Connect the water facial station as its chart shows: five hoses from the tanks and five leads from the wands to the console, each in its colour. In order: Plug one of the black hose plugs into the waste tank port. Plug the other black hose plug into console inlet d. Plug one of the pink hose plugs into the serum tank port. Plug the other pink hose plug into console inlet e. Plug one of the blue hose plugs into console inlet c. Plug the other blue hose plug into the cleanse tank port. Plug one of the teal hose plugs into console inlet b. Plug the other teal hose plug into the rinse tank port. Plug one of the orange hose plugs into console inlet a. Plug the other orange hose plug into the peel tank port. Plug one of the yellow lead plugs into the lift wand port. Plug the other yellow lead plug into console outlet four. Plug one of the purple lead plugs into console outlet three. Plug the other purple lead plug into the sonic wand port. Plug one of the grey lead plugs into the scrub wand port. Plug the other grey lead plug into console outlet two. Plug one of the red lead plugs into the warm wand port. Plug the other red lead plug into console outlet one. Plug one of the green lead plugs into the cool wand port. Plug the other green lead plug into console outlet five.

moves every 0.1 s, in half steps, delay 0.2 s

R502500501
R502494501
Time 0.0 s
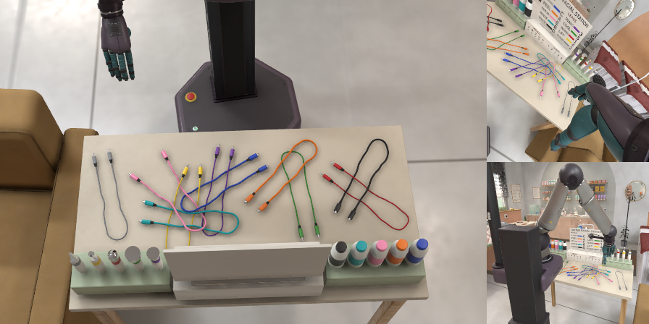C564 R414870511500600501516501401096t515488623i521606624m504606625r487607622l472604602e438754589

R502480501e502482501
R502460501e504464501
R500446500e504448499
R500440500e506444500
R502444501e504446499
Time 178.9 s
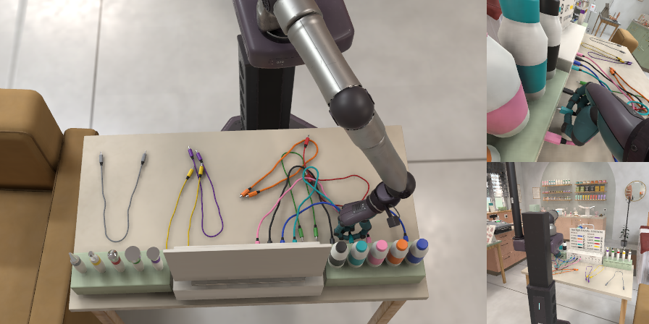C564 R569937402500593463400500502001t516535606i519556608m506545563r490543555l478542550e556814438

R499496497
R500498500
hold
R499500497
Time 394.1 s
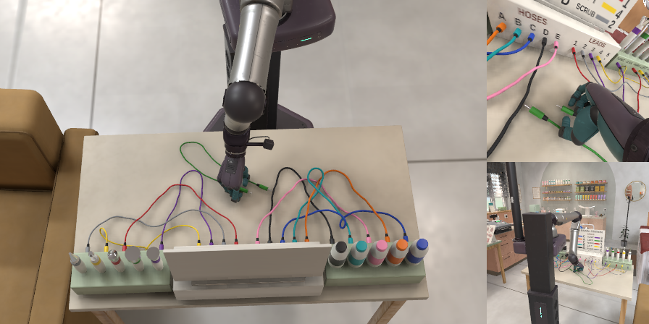C564 R493946444521597492463501407012t517528606i517567607m506543574r490540566l479539559e496816443

hold
Rt500505500i500495500
hold
Ri501495500
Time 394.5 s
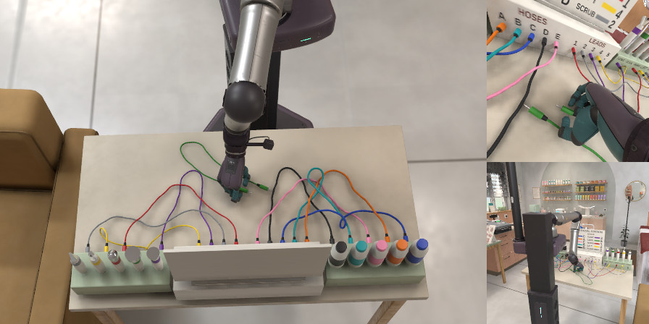C564 R493946444521597492463501407012t518527606i517566608m506543574r490540566l479539559e496816443

Ri501495500
Rt500502500i501495500
Rt500502500i500495500
Rt500503500i500495500
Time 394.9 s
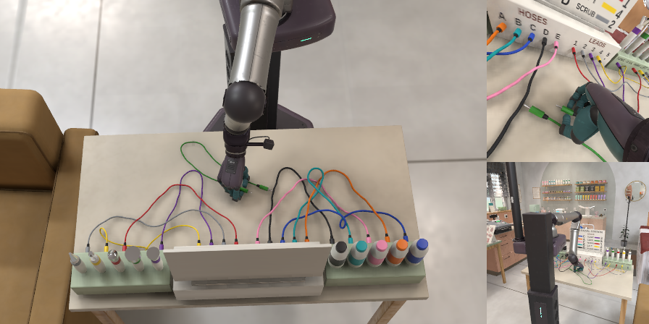C564 R493946444521597492463501407004t518532606i519560608m506543574r490540566l479539559e496816443

Rt500499500i500499500
Rt501507497i502493496m500501498r500500498l500500499
Rt502514493i503487492m500500497r500500497l500500497
R499502502t502518490i503484489m500500497r500500497l501500497
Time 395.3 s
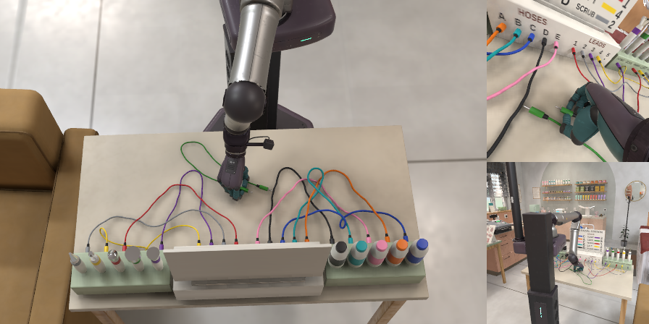C564 R493946444521597492463501407002t518533607i519557608m506543574r490540566l479539559e496815443

Ri503484490m500500497r500500497
R499502502m500500497r500500497l501501498
Rt502517491m500500497r500500497l501501498
Rm500500497r500500497l500500498
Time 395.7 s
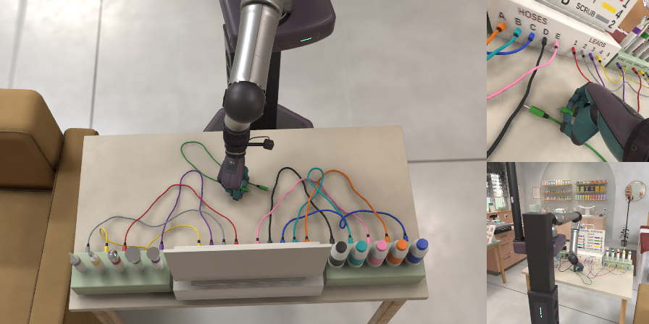C564 R493946444521597492463501407000t518535606i519555607m506544570r490540562l479539556e496816443

Rm500500497r500501497l500500498
hold
Rt502517490m500500497r500501498l500501498
hold
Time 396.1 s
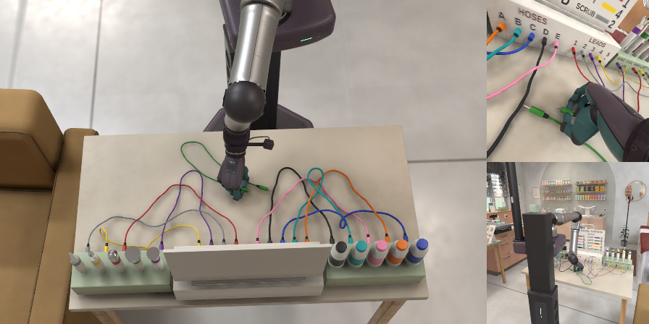C564 R493946444521597492463501407000t518535606i519555607m506543566r490541558l479540553e496816443

hold
R498484499m500501499r500501499l500501499
R492464497
R475434491498504499500
R452412485499512497500i503483489r499501499
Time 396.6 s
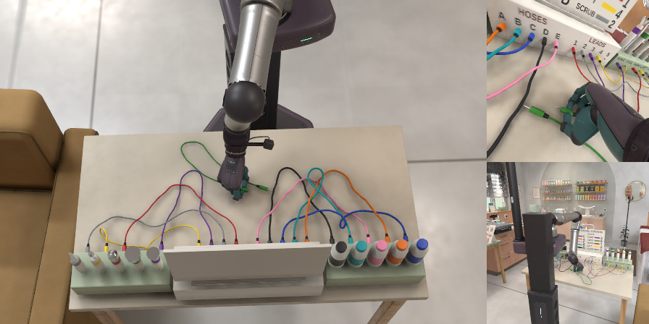C564 R493946444521597492463501407000t518535606i519555608m506544563r490542557l478541551e496815443

R423400479498528495500
R396396476498542495500
R379398476496554494500
R371404474496558494500
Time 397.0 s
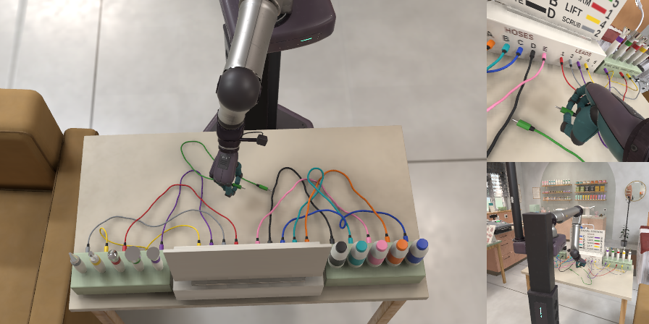C564 R486933442521597490457500410000t518535606i519555608m506544563r490543556l478542551e492801444

R367422463494562494500
R364444452494566494500
R366478435493568495500
R372508425493568495500e500518494
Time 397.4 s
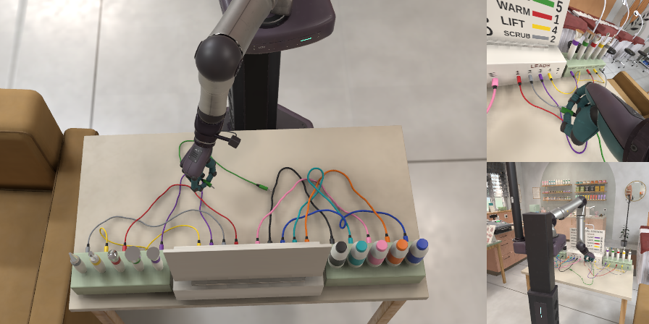C564 R465917436520596481430500429000t518535606i519555608m506544563r490543556l478542551e482783452

R381542415492566497500
R391564413492562497500
R404578413492558499500
R415580417494552500500
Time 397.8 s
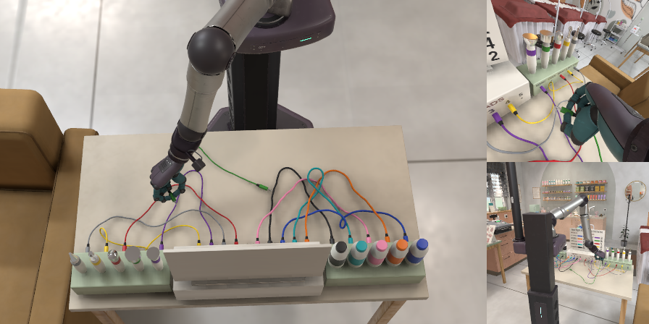C564 R442916423513594470407501462000t518535606i519555608m506544563r490543556l478542551e479783453

R437574427495540502500
R461564437496526501500
R481554451497514501500
R494544462
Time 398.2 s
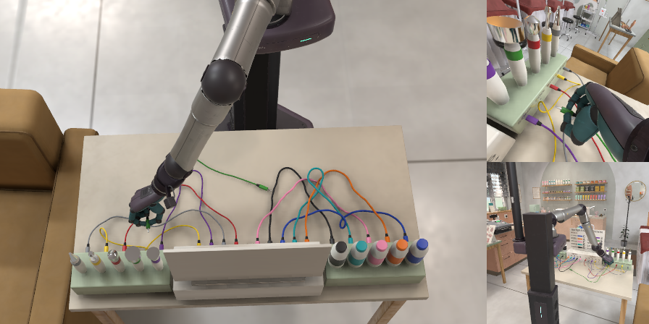C564 R425929409504593464400501493000t518535606i519555608m506544563r490543556l478542551e487803446

R502530477
hold
hold
hold
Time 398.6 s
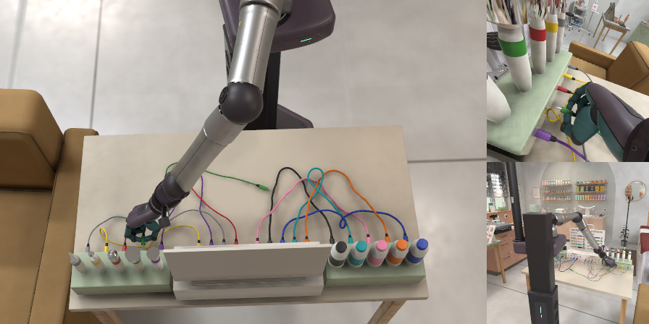C564 R423938401502593463400501499000t518535606i519555608m506544563r490543556l478542551e495817443

hold
R498500499504500501500
R498500493506502502500
R500498489
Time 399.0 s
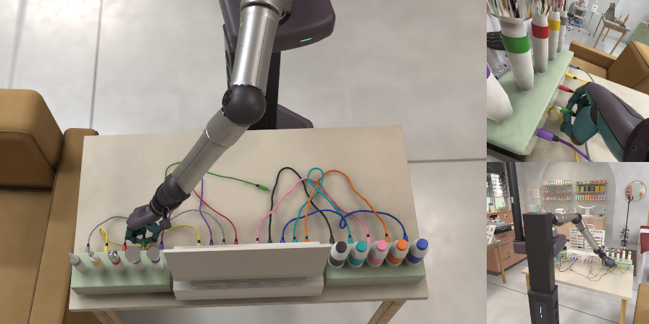C564 R423938401501593463400501499000t518535606i519555608m506544563r490543556l478542551e496819443

R503496486
R501496490
R501496490
R500496489
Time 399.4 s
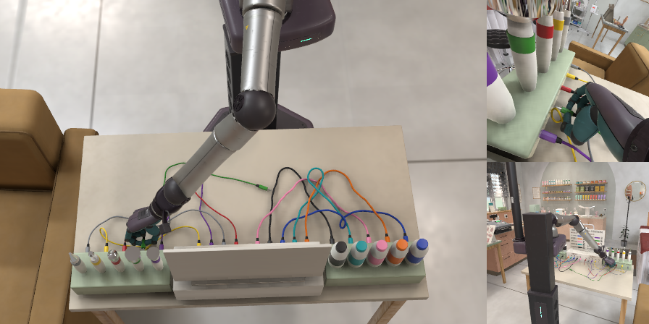C564 R423938399500594465400500500000t518535606i519555608m506544563r490543556l478542551e502823443

R501494490
hold
hold
R501494496
